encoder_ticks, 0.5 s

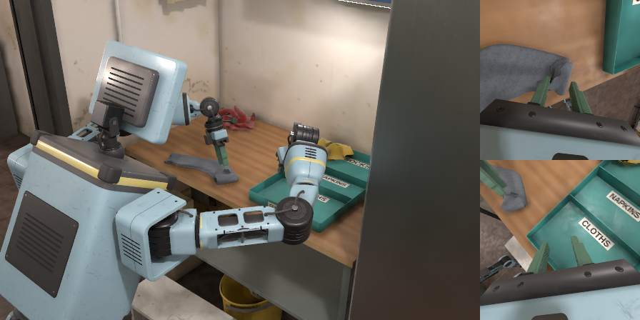R joints 121 50 -71 85 -79 77 -20, 629 -253 138, 32 47 -83, 82 -57 -1, 43. L joints 128 13 -93 57 -65 81 16, 627 30 70, -6 -35 -93, -46 -82 34, 38. Torso joints 367. Base. Camera -620 -1073 969, 68 56 -47, 63 -77 0
3422,2619,1235,3010,1150,2924,1818,43,3505,2194,990,2699,1303,2973,2228,38,367,0,0,2048

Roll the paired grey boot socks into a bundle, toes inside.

3422,2619,1235,3010,1150,2924,1818,43,3574,2138,917,2761,1202,2984,2330,51,367,0,0,2048
